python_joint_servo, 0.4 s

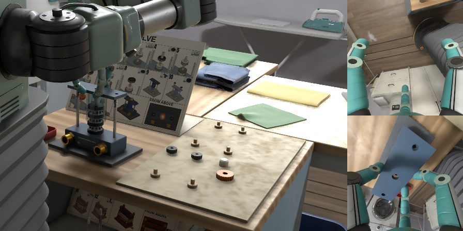R joints 101 34 -100 104 -112 95 61, 496 -136 1035, 4 6 -100, -94 35 -2, 52, tips 0 -53 146, 19 14 145, -22 13 145. L joints 113 59 -83 124 -113 131 -69, 360 276 1176, 0 0 -100, 0 -100 0, 142, tips 0 82 147, 71 -41 147, -71 -41 147. Torso joints 421. Base. Camera -762 -519 1429, 94 12 -33, 15 -99 7
right.servo_j([1.758, 0.598, -1.753, 1.822, -1.962, 1.665, 1.061])
right.gripper.move(0.052)
right.move_thumb(0.000, -0.053, 0.146)
right.move_index(0.019, 0.014, 0.145)
right.move_middle(-0.022, 0.013, 0.145)
left.servo_j([1.973, 1.030, -1.456, 2.172, -1.968, 2.295, -1.198])
left.gripper.move(0.142)
left.move_thumb(0.000, 0.082, 0.147)
left.move_index(0.071, -0.041, 0.147)
left.move_middle(-0.071, -0.041, 0.147)
torso.move(0.421)
base.move(0.000, 0.000, 0.000)

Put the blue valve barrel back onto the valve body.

right.servo_j([1.750, 0.596, -1.755, 1.822, -1.969, 1.659, 1.066])
right.gripper.move(0.032)
right.move_thumb(0.000, -0.027, 0.142)
right.move_index(0.003, 0.002, 0.136)
right.move_middle(-0.007, 0.004, 0.137)
